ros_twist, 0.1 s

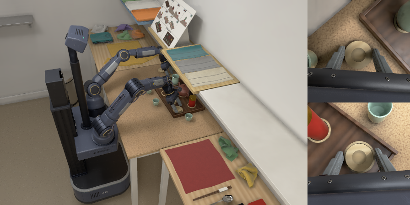R 600 -160 833, 37 -38 -85, -71 -70 0, 67. L 715 256 820, 31 -31 -90, -70 -71 0, 59. Base. Camera -40 -1308 1993, 28 70 -65, 94 -34 3

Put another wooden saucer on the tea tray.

right_twist: {linear: {x: -0.005, y: 0.000, z: 0.036}, angular: {x: 0.00, y: 0.00, z: 0.00}}
right_gripper: {position: 0.067}
left_twist: {linear: {x: -0.009, y: -0.001, z: 0.045}, angular: {x: 0.00, y: 0.00, z: 0.00}}
left_gripper: {position: 0.054}
cmd_vel: {linear: {x: 0.000, y: 0.000}, angular: {z: 0.00}}
